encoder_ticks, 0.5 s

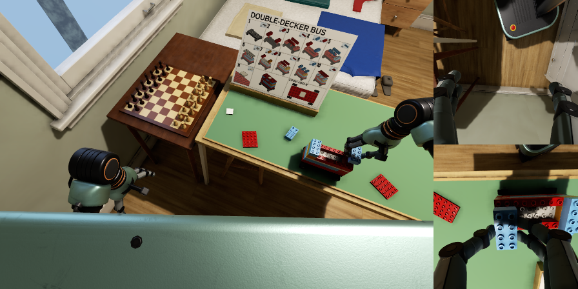R joints -3 55 100 55 -93 -61, 409 -472 157, 0 1 -100, 35 94 1, 25, tips 0 -21 145, 12 21 146, -12 21 146. L joints -26 12 141 11 -115 -11, 259 258 151, -1 0 -100, -93 36 0, 126, tips 0 75 145, 12 -74 147, -12 -74 147. Torso joints 790. Base. Camera 117 3 771, 46 1 -89, 2 -100 0
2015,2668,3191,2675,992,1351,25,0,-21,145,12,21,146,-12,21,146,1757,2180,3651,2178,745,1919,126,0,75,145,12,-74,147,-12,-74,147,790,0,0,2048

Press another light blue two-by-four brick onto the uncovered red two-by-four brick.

2016,2667,3191,2674,990,1351,10,0,8,130,12,-1,137,-12,-3,137,1757,2183,3650,2180,746,1920,126,0,75,145,12,-74,147,-12,-74,147,790,6,10,2038
